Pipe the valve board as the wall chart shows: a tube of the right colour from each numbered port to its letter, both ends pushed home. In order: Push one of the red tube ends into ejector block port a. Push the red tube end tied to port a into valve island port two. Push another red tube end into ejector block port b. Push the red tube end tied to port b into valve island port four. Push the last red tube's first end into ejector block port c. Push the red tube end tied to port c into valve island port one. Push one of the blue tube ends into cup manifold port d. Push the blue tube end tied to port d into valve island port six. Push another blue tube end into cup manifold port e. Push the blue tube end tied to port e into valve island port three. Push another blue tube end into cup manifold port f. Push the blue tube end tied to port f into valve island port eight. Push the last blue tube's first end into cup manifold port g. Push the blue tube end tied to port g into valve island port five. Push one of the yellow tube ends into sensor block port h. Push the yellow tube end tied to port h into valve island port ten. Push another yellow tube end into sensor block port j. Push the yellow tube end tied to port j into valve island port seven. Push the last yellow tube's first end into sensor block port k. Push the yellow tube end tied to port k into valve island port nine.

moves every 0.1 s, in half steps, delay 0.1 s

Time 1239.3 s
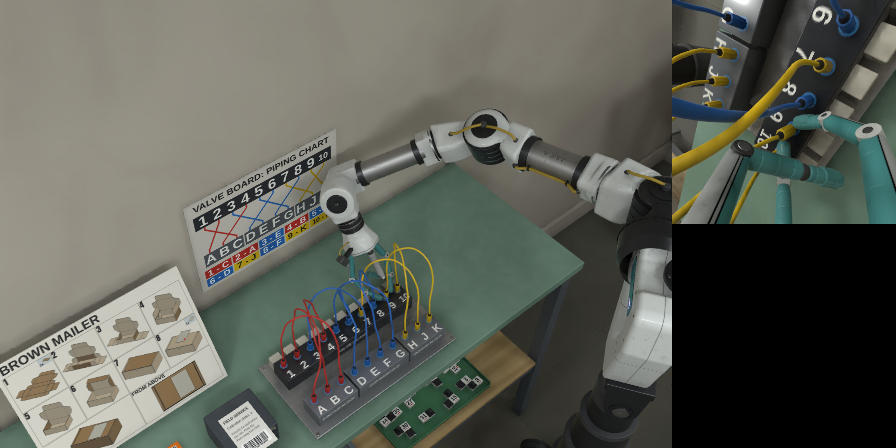C548 R522873530536589471453544577046t500553655i515509700m485508700e581777566

R512468497494500528500
R507478496495500518500
R502488496497500509500e520490516
hold
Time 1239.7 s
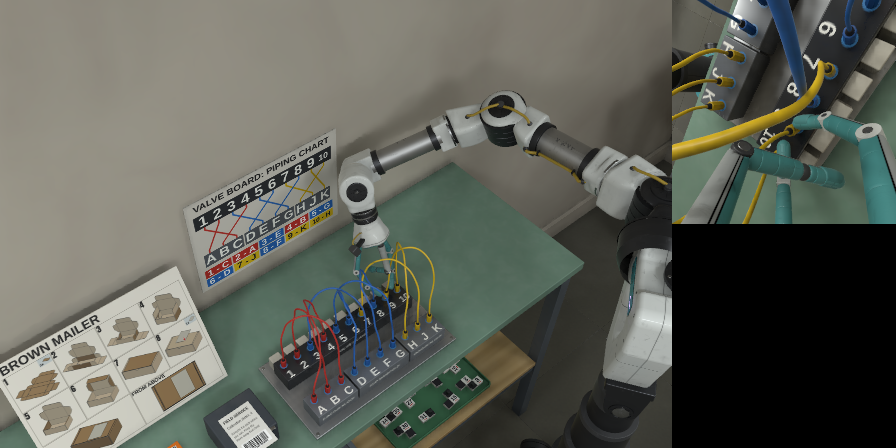C548 R523869530524592469447539575046t500553655i515509700m485508700e588774573

hold
hold
hold
Ri492495500m508496500
hold
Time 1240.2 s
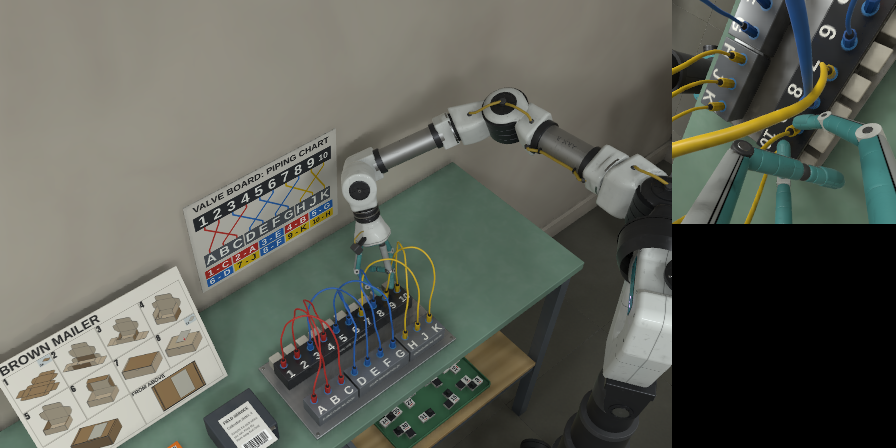C548 R523868530523592468446539575044t500553655i514508700m486508700e588773573

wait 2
Ri498499499m502499500
Ri496499498m503499499
Ri495499497m504498499
Ri494499497m505498498
Ri493499497m507498498
